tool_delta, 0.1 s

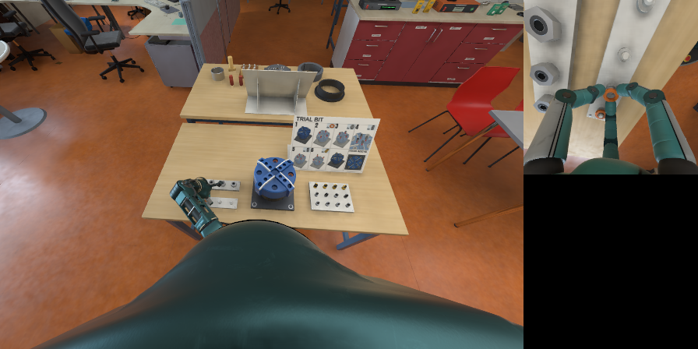R -275 807 354, 0 100 0, -25 0 -97, 20, tips 0 -18 152, 16 9 153, -15 9 153. Camera 846, 0 85 53, 100 0 0

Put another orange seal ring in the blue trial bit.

R503499476500500500485t500505498i493496497m507497497
